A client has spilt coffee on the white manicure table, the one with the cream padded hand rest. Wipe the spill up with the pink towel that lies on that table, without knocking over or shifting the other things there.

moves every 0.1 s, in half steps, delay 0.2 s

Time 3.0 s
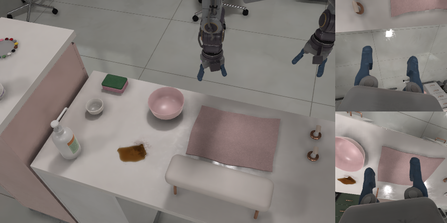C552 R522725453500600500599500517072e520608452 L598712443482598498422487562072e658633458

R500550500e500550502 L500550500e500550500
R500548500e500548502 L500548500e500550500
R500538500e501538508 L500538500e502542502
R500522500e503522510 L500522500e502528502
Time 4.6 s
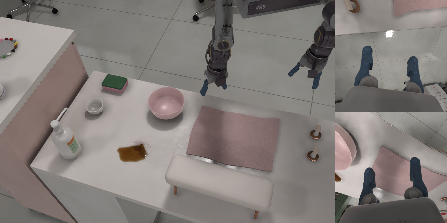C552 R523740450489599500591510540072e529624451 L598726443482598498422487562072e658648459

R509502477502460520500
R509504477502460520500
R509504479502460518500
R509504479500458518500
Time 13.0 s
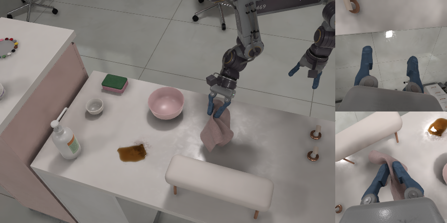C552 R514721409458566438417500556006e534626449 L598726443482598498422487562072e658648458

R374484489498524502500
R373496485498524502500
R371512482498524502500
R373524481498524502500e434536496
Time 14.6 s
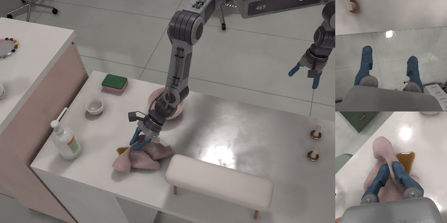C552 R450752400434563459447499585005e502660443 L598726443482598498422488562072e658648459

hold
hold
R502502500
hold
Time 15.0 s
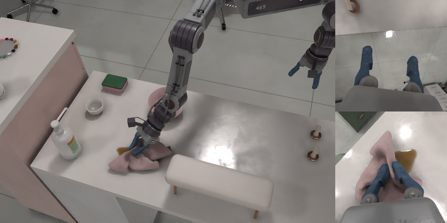C552 R449757399434563459447499585005e502668442 L598726443482598498422487562072e658648459

hold
hold
hold
R492500501500502500500
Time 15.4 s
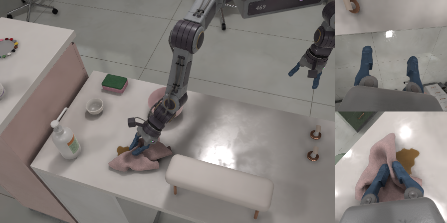C552 R449757399434563459447500585005e502668442 L598726443482598498422487562072e658648459

R471502503498506500500
R449504502498510500500
R437504502500512500500
R435504504500512500500
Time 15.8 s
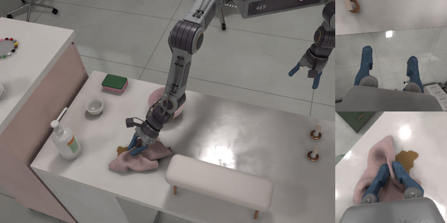C552 R444758400433563461450500586005e501670443 L598726443482598498422487562072e658648459

R437502504500510500500
R435502504500510500500
R435504502500510500500
R442504495
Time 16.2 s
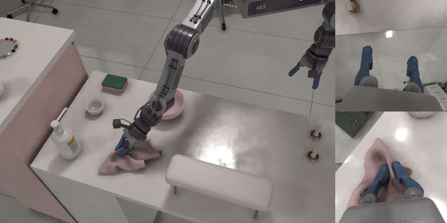C552 R433758400431563466455500590005e498676446 L598726443482598498422487562072e658648459

R460504477498500502500
R486502466498494502500
R520502466500490500500
R547502476500488500500
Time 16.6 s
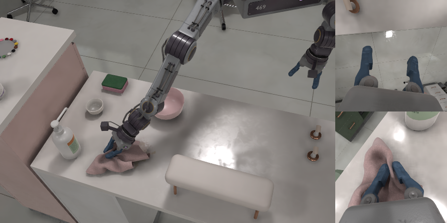C552 R425759398430563467457500590005e497684449 L598726443482598498422487562072e658648459

R562504485500488500500
R565502492500490500500
R567502496500490500500
R567504496500490498500
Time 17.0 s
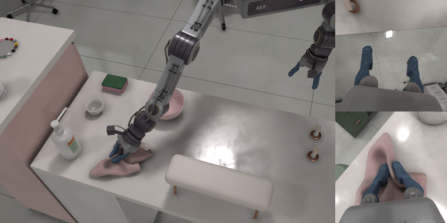C552 R432759394432563462451500587005e499682447 L598726443482598498422487562072e658648459

R567504496500490498500
R565504496500492500500
R567504498500492500500
R562504508
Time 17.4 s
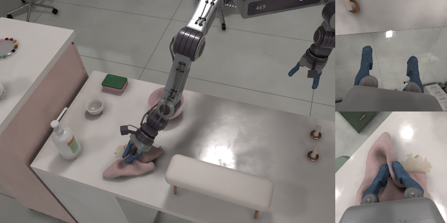C552 R444759393435563457446501584005e503676443 L598726443482598498422487562072e658648459

R551504526502498498500
R533504544502506498500
R513506558502510500500
R491504557500514500500
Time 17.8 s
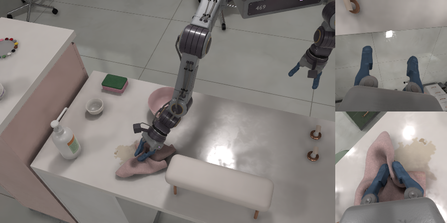C552 R454759395436563456444501583005e508671440 L598726443482598498422487562072e658648459

R468504546500514500500
R448504530500514500500
R437504519502514500500
R434502510502512500500
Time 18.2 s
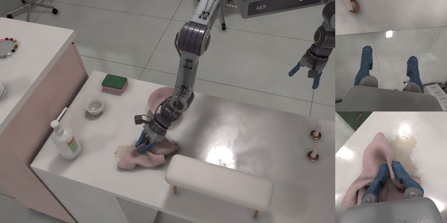C552 R452760404433563461450501587005e507669440 L598726443482598498422487562072e658648459

R435502508500510500500
R433502506500510500500
R433502508500510500500
R435502506500510500500
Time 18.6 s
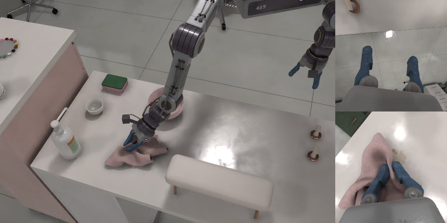C552 R441760406430563466456500590005e503672442 L598726443482598498422487562072e658648459

R435502504500510500500
R440502495
R456502479500500500500
R482502466500494502500
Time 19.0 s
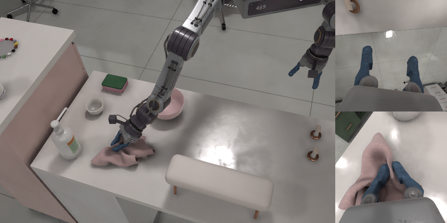C552 R429760407428563470462500592005e499677445 L598726443482598498422487562072e658648459

R518502466500490500500
R545502475500490500500
R562504483500490500500
R570504490500490500500
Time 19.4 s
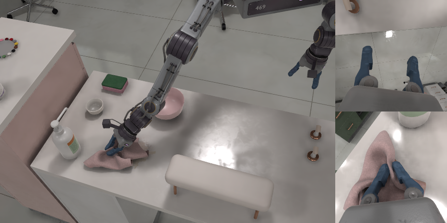C552 R426760402429563468459500591005e498683447 L598726443482598498422487562072e658648459

R569504494500490498500
R569504494500490498500
R569504494500490498500
R571504495500490500500
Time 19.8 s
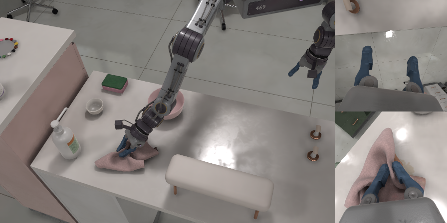C552 R438760400431563463453500588005e503677443 L598726443482598498422487562072e658648459

R571504495500490500500
R563504496500490500500
R541504497
hold
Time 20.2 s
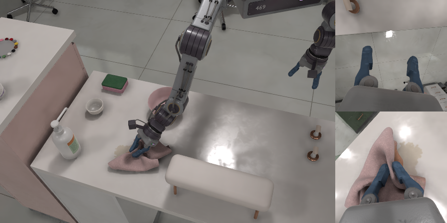C552 R451760399434562459447500585005e509672440 L598726443482598498422487562072e658648459

hold
hold
hold
R510462499500496498500
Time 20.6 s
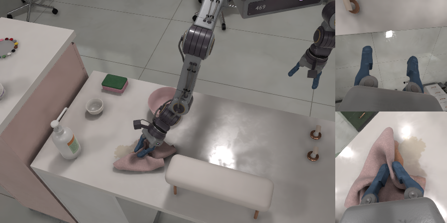C552 R453760399434562458447500585005e510672439 L598726443482598498422487562072e658648459

R516418498500494498500
R522390499502492498500e501380508
R526384503502492498500
R541388509502488498500
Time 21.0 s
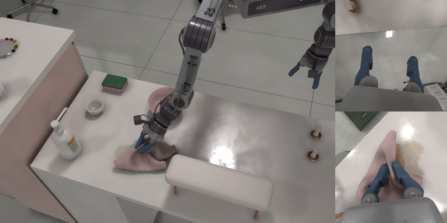C552 R455751399436563457444501583005e511664439 L598726443482598498422487562072e658648459

R561394513500484498500
R583406516502482498500
R597418518502478498500e544406536
R610438521502476498500e548422534
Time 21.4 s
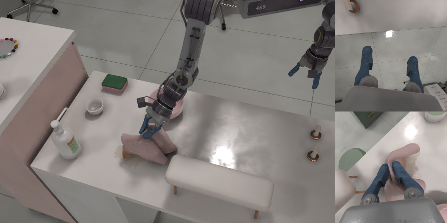C552 R465729401441564451437501577005e515638444 L598726443482598498422487562072e658648459

R620456525500474498500e555440529
R628478524502472500500e564462518
R632496522502472500500
R633512518502472498500
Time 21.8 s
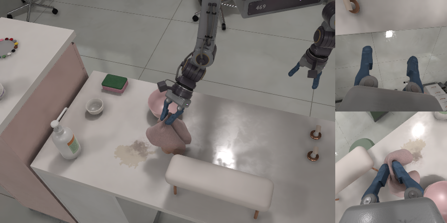C552 R486720405450565444426501567005e525626449 L598726443482598498422487562072e658648458

R633526516502472498500
R632538512502472498500
R628548510502474498500
R618558508500476498500
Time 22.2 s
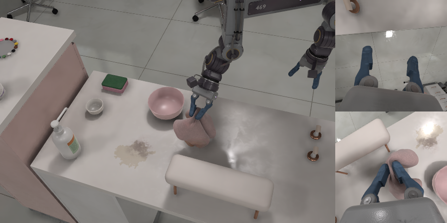C552 R510724408460566437416500554005e541628448 L598726443482598498422487562072e658648458

R608566509500480498500e565568482
R594570509500482498500e535576474
R581572510500486500500e514580469
R565574510500488500500e511582473
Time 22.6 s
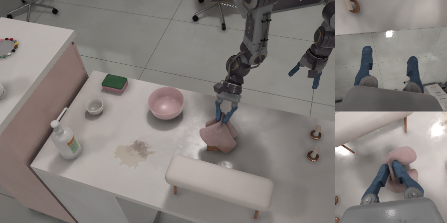C552 R530735410469567433409500542005e554639445 L598726443482598498422487562072e658648459

R555576509500490500500e507586477
R552578506500490498500e512582485
R546574506500492498500e507582489
R532552504e505556495
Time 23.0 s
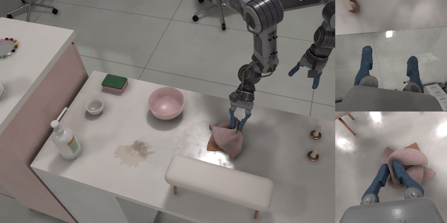C552 R540748411473567431407500537005e555651441 L598726443482598498422488562072e658648459

hold
hold
hold
hold
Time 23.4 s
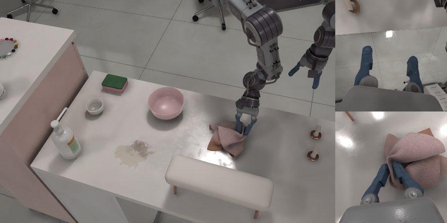C552 R546756412475567430406501535005e557662440 L598726443482598498422487562072e658648458

hold
hold
hold
hold
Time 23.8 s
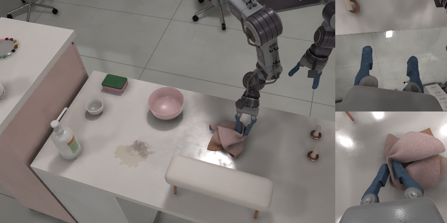C552 R546756412475567430406501535005e557662440 L598726443482598498422487562072e658648458

hold
hold
hold
R500500502500500500540
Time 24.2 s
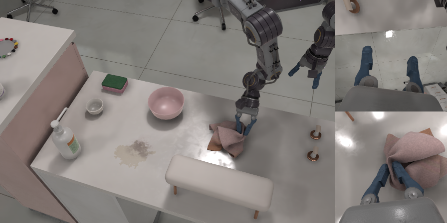C552 R545756412475567430406501535005e556662440 L598726443482598498422487562072e658648458

R502498504500500500540
R502496504500500500540
R501494506500500500540
R503492508500500500540
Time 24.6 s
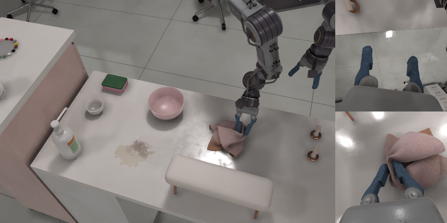C552 R546756412475567430406501535009e557662440 L598726443482598498422487562072e658648458

R503484510500500500540
R505464511500500500540
R503442508500500500535
R502424502
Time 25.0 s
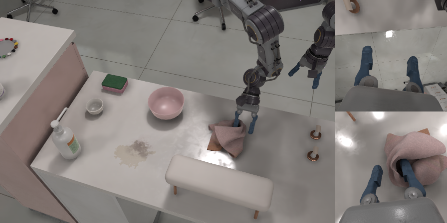C552 R546753414475567431406501535041e557661440 L598726443482598498422487562072e658648458

R500414496e478414513
R497404490e465404520
R496404485e457404525
R495432487e465432520
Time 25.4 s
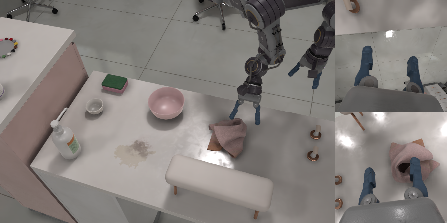C552 R546737414475568431406501534072e554644443 L598726443482598498422487562072e658648458

hold
R500492498
hold
hold
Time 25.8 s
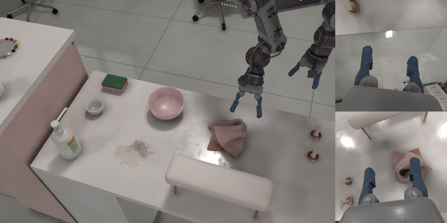C552 R546729412475568431406501534072e550635446 L598726443482598498422487562072e658648459

hold
hold
hold
hold
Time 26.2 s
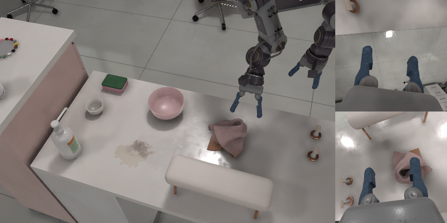C552 R546728412475568431406501535072e550635446 L598726443482598498422487562072e658648459

hold
hold
hold
hold
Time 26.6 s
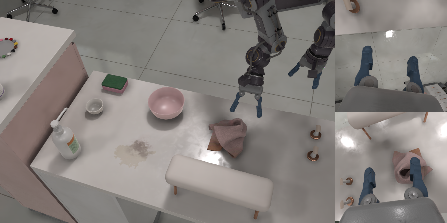C552 R546728412475567431406501535072e550635446 L598726443482598498422487562072e658648459

hold
hold
hold
hold
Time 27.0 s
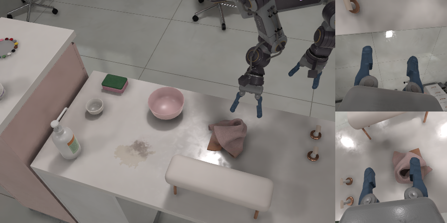C552 R546728412475567431406501535072e550635446 L598726443482598498422487562072e658648459

hold
hold
hold
hold
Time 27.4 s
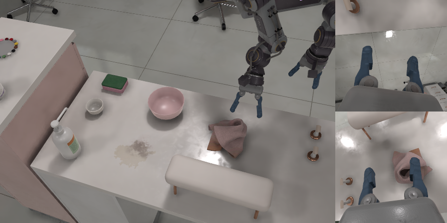C552 R546728412475567431406501535072e550635446 L598726443482598498422487562072e658648459

done
